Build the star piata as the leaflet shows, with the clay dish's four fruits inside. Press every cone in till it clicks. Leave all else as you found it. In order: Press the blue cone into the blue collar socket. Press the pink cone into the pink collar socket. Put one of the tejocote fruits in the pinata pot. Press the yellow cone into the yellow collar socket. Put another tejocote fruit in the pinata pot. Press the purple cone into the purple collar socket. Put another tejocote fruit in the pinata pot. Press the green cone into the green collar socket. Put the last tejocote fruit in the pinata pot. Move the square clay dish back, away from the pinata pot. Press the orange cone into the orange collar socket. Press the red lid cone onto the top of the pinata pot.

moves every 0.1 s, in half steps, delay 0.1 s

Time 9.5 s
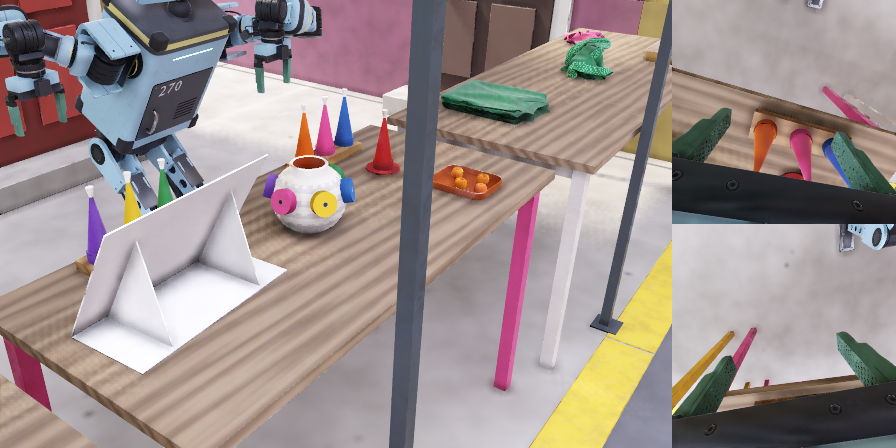C527 R324641651501600499554500584110e271591707 L458641741500600499555501584110e479610811

hold
R500496500 L500494500
R500484500e499480502 L500482500e498490499
R499466502498500499500e498462503 L500464500498500499500e496476499
R499452502e496452502 L500450500e493460499
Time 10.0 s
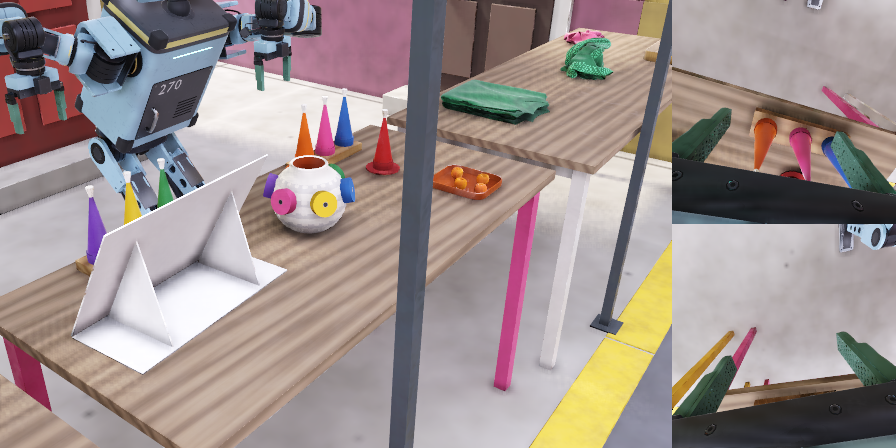C527 R324637651501600499555501584110e271587708 L458636741500600499555501584110e478607811

R500444500e497452500 L499444502e490454500
R498448499e497456498 L499446502e490454500
R500454500e495458496 L500452500e489454501
R500456500e494458498 L498454499e489454501
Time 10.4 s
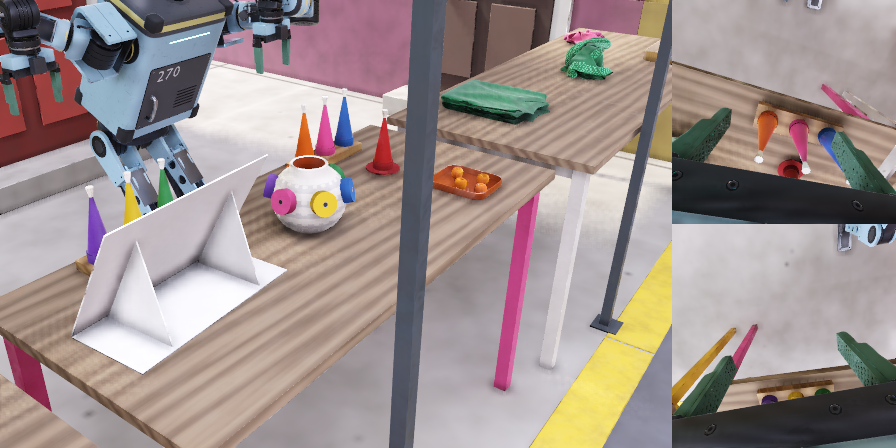C527 R324626651501600498555501584110e270577707 L457625741500600499555501584110e476597811

R500458500e494460498 L498458499500500497500e489456504
R500462500e492464497 L500464500e489460504
R500462500e492464494 L500462500500500500500e488458506
R500466500e493462492 L500468500e488460506
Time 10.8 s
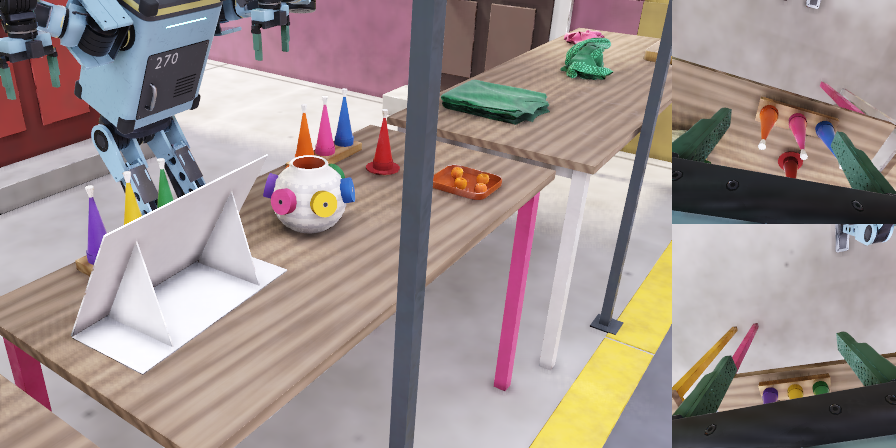C527 R324617651501600498554501584110e269569706 L457616741501600499555500584110e474588812

R501478498e493464489 L503484500500500503500e487468507
R501494498502500501500e497478490 L503502500
L503506500502500501500
R503504500
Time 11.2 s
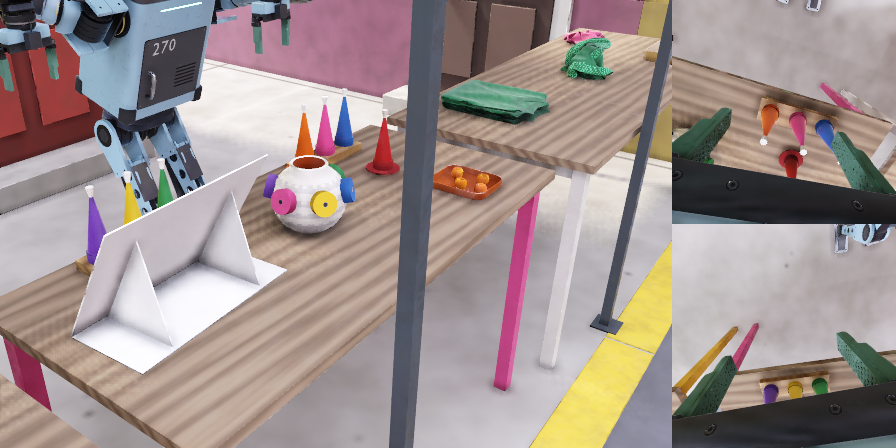C527 R324614651500600499555500584110e268564705 L457614741500600499555501584110e472583813

hold
hold
hold
R501500498500498500500
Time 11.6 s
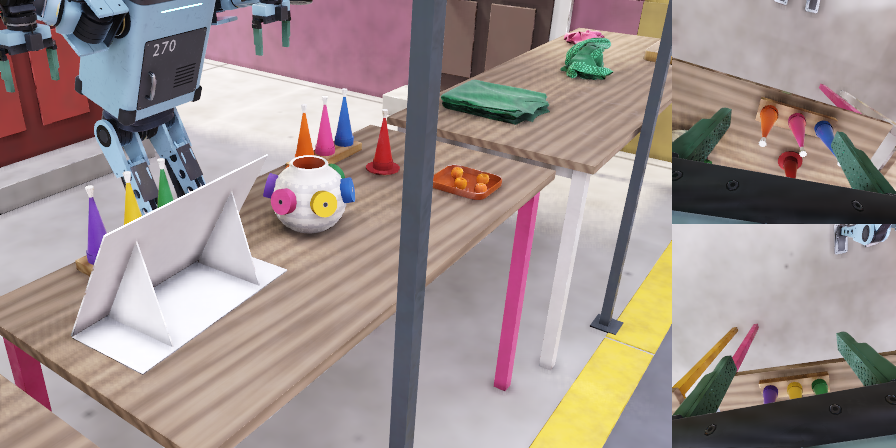C527 R324614651501600499554500584110e268564704 L458614741500600499555501584110e472584813

R505504497499492502500
R511508493497484500500
R517512491497476500500
R523516487494466501500
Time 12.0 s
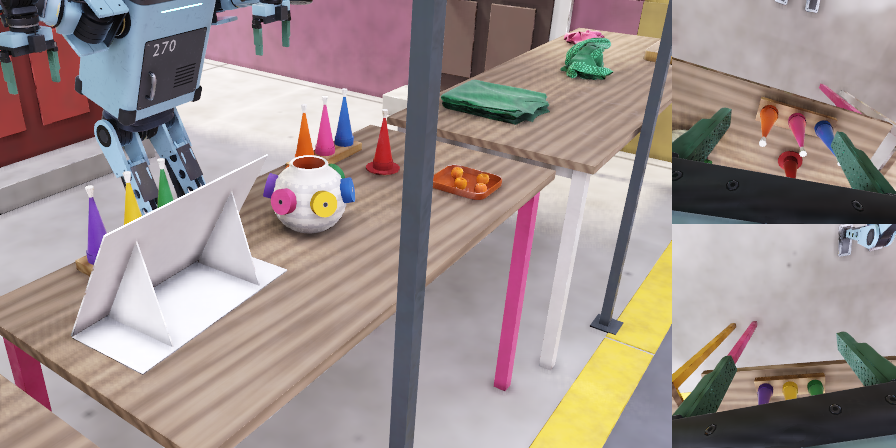C527 R327616650500600498545502589110e269565702 L458614741500600499555501584110e472584813

R531520483493458502500e511530470
R538524481493452502500e513536464
R547526479490444503500e516538460
R553524478488438503500e519538459
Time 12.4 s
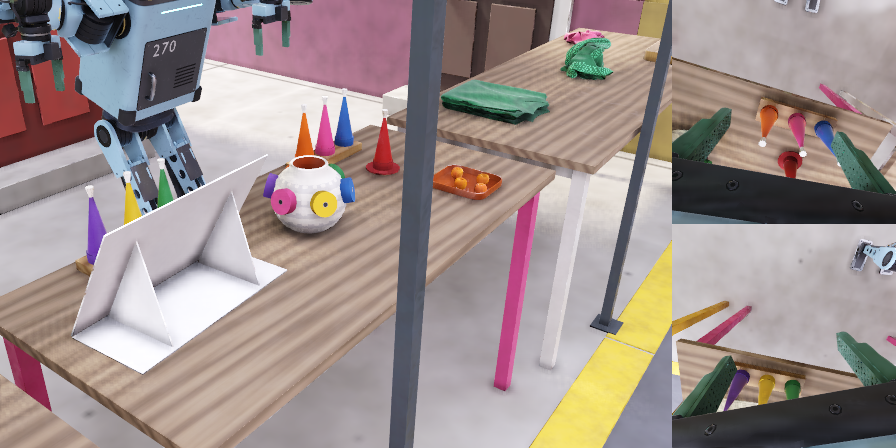C527 R333620646500600493516507598110e271570697 L458614741500600499555501584110e472584813

R562526480488432503500e526542457
R572526480486426505500e534544453
R579524481482424504500e536548454
R585522483479422504500e540552455
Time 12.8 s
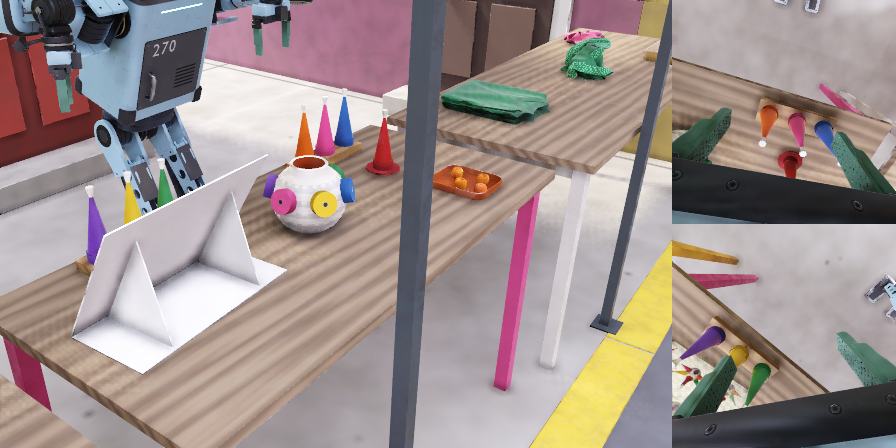C527 R349626642504598482458518589110e279582685 L458614741500600499555501584110e472584813

R590518486478420506500
R596514491477418507500
R601508495474418507500
R601502498472422506500
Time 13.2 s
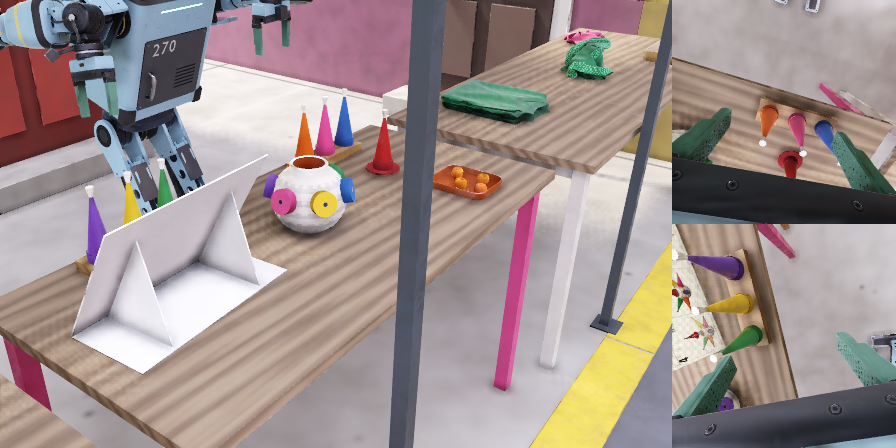C527 R370630639513594470415526545110e290593676 L458614741500600499555501584110e472584813

R599496504469426507500
R599492509468428505500
R596488514468432505500
R593484517467436507500
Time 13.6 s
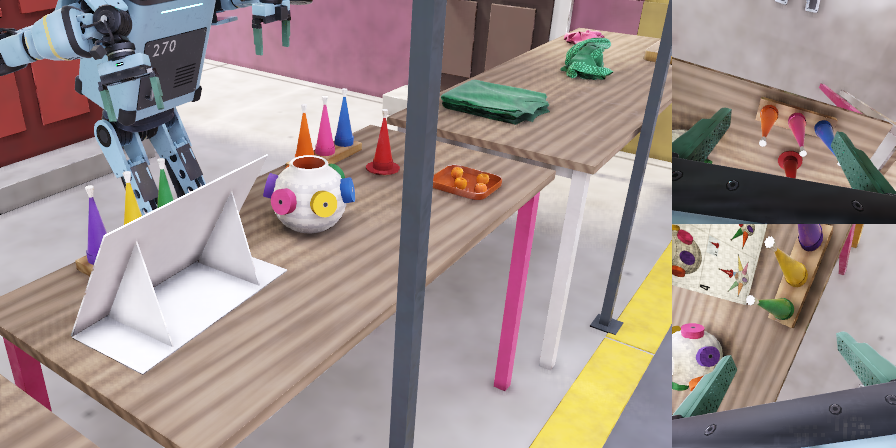C527 R389629641526588461404526495110e299601671 L458614741500600499555500584110e472584813

R586482519467442507500
R580478522469448504500
R571478523470454502500
R562478521472460503500e542526495
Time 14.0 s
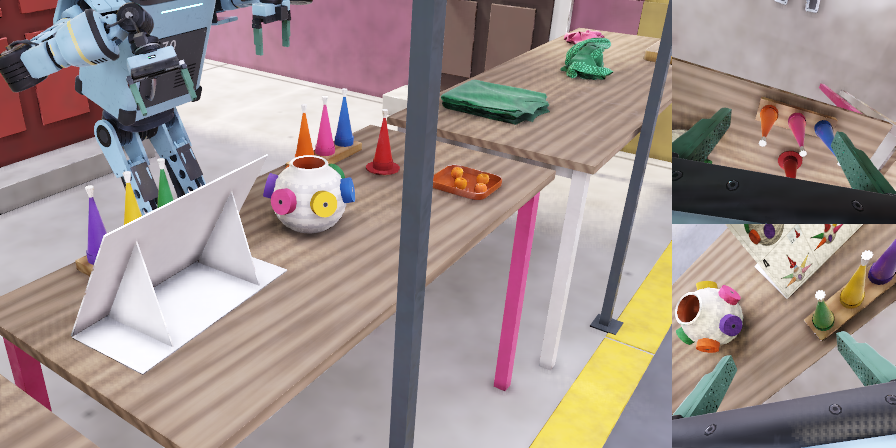C527 R409624646542578454416514447110e314609668 L458614741500600499555500584110e472584813

R551480520475468503500e538526497
R540484516480474502500e531518499
R533486513484480500500e524512499
R523488510489486501500e518508499
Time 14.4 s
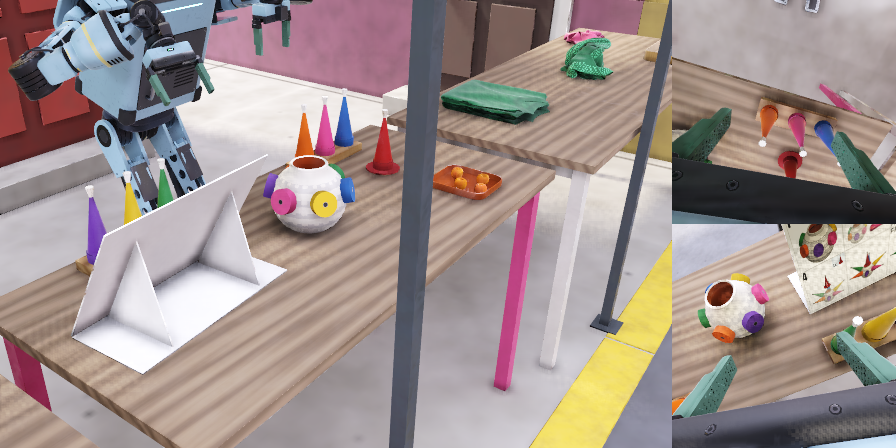C527 R418620649550572452429502430110e321613667 L458614741500600499555501584110e472584813

R512494507494492501500
R506494502
hold
R500502500500500500500
hold
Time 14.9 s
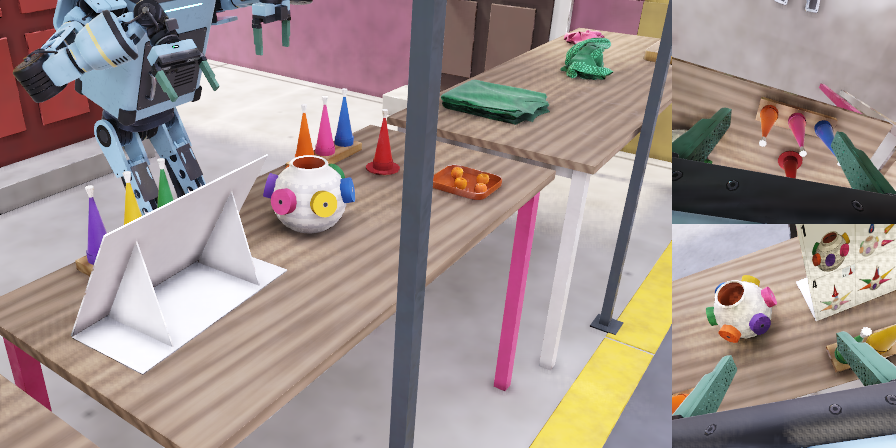C527 R420619650551571452431500427110e323614667 L458614741500600499555501584110e472584813

hold
B501499500
B503496501
B506492501
B510489501
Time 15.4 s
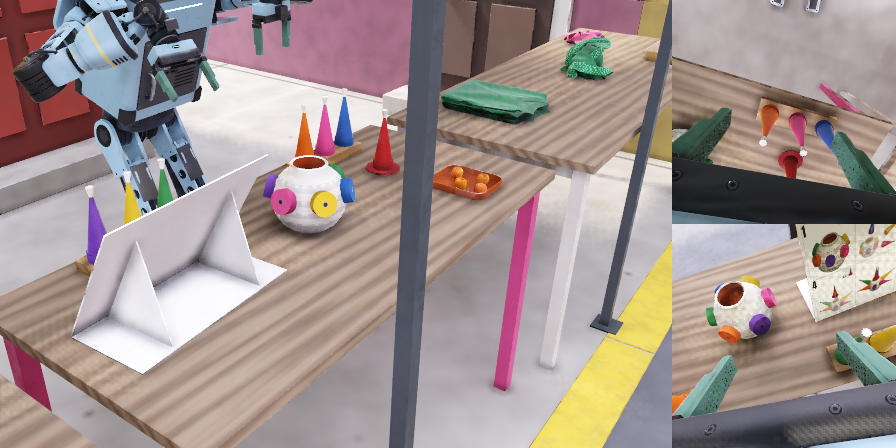C527 R420619649551571452432500427110e323614665 L458614739500600499554501584110e472584811

B512486502
B514483503
B517480503
L498500499 B520478503
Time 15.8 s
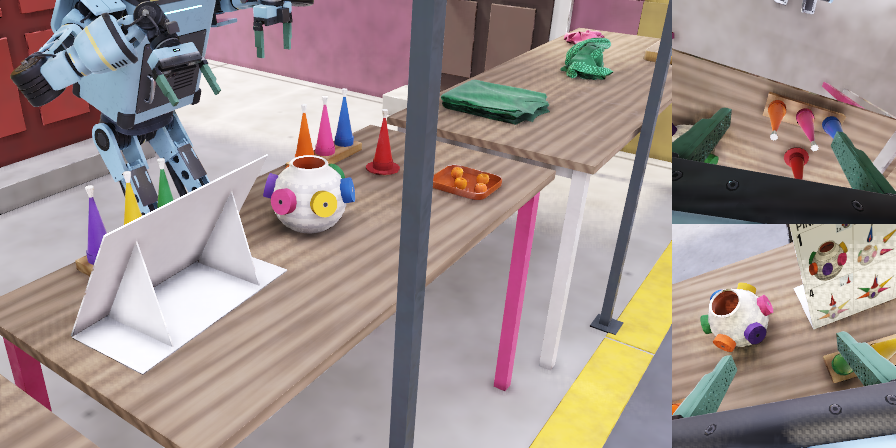C527 R422619641552571452432500427110e325614658 L459614732500600499554501584110e473584805

B522475504
B523472504
B525470504
B527468505
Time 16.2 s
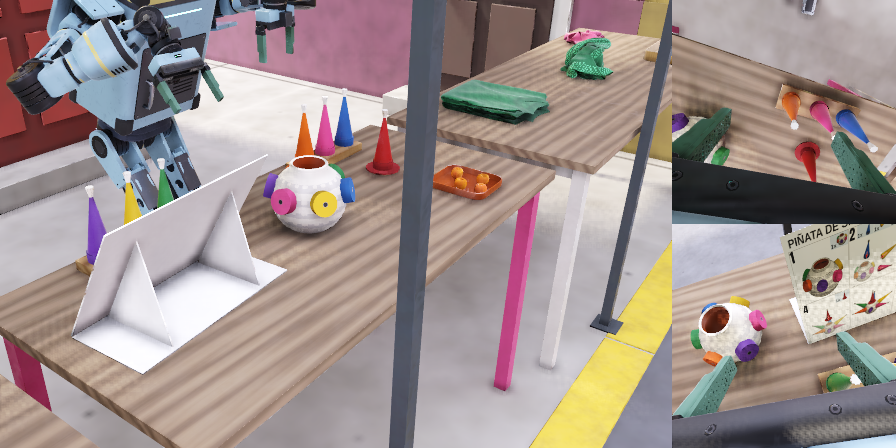C527 R426619627552571453433500426110e328614644 L462614718500600499553501585110e475584793

B529466505
R501500498 B530465505
B532463505
B533462506
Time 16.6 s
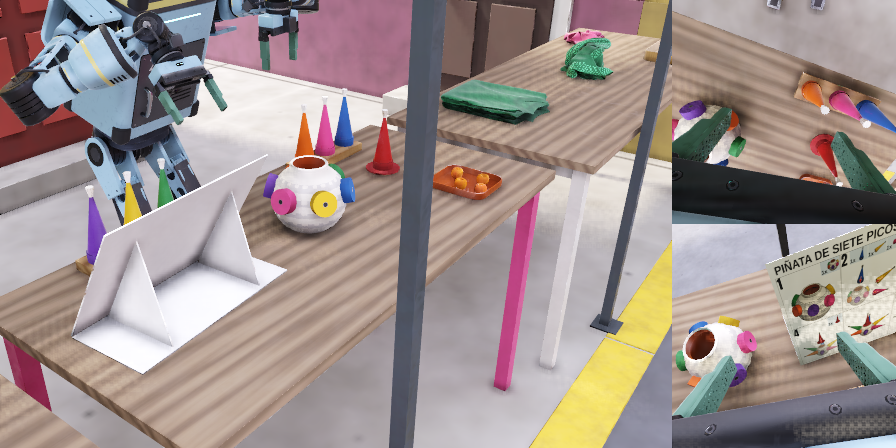C527 R432619607553571453434500425110e334614620 L466614698500600499552501586110e478584771

B533461506
B533461506
B533461506
B534461506
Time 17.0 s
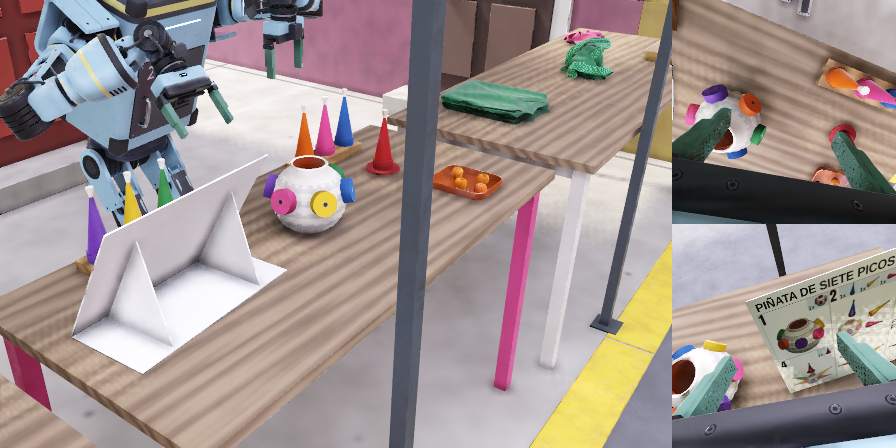C527 R437619588554571454435500424110e339614603 L471614681500600499550501586110e481584756

B533461505
B533461505
B533462505
B532463506
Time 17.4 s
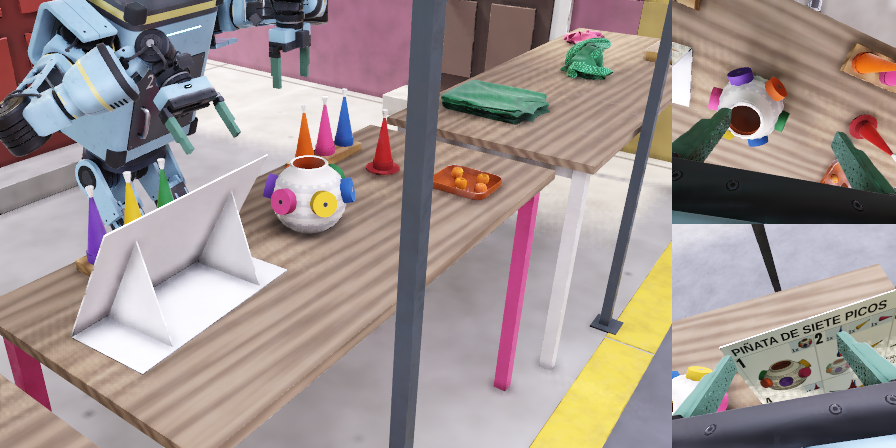C527 R444619568554571455436500423110e345614580 L476614660500600499549500587110e485584736

B531464506
B529467505
B527468504
B525470504
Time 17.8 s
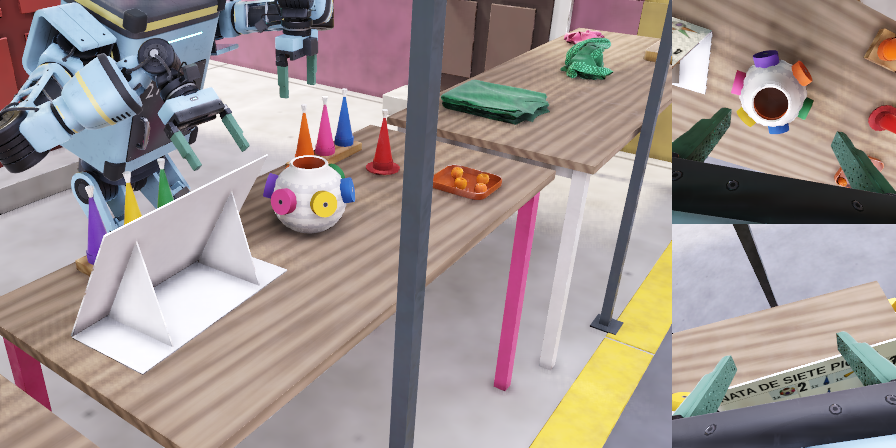C527 R451619549555571456438500422110e352614560 L481614642500600499547500588110e489584718

B523472504
B522474504
B520477504
B517480503
